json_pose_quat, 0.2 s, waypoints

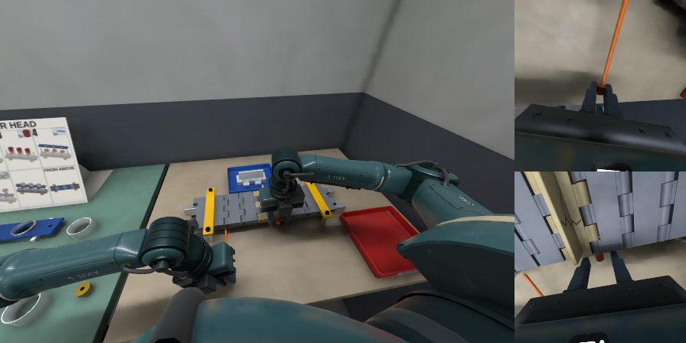R 372 -190 56, 0 0 -100, -18 -98 0, 38. L 272 -12 41, -6 -34 -94, -17 -92 34, 14. Base. Camera 109 -29 494, 72 -26 -64, -34 -94 0
{"right": {"position": [0.372, -0.190, 0.056], "rotation": [0.000, -0.996, 0.092, 0.001], "gripper": 0.038}, "left": {"position": [0.272, -0.012, 0.041], "rotation": [0.172, 0.981, -0.091, -0.017], "gripper": 0.014}, "base": [0.000, 0.000, 0.000]}

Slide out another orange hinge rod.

{"right": {"position": [0.372, -0.190, 0.041], "rotation": [0.000, -0.996, 0.091, 0.000]}, "left": {"rotation": [0.172, 0.981, -0.090, -0.017], "gripper": 0.000}}
